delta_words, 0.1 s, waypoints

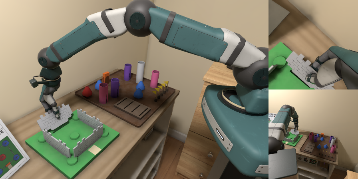R -275 494 582, 43 84 -32, -71 54 46, 1, tips 15 39 124, 21 55 125, 5 55 125. Base. Camera 557, 4 51 86, 100 -9 0

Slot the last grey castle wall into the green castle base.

R right 2 down 6 near 2 tipleft 1 close 1t501503499i500497498m500498499 B500500500
